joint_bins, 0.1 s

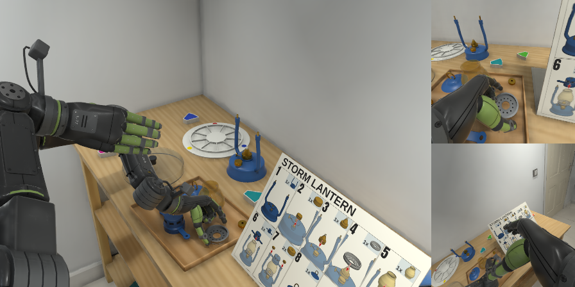R joints 118 34 -61 126 -104 93 -43, 379 -7 452, 34 73 -60, 91 -41 2, 96, tips 15 -12 123, 21 106 124, 4 106 125, -13 107 122, -28 104 102. L joints 72 39 -94 110 23 -85 147, 551 150 28, 46 -32 -83, -56 -83 0, 53, tips 15 0 124, 15 -94 125, 6 -44 74, -10 -40 66, -21 -39 60. Torso joints 358. Base. Camera 476 -766 870, 8 85 -53, 99 -10 -2

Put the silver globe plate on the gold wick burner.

128 128 128 128 128 128 128 255 128 128 128 128 128 128 128 128 128 128 128 128 128 128 128 127 128 128 127 127 128 128 142 128 128 128 128 128 128 128 128 128 128 128 128 128 128 128 128 128 128 128
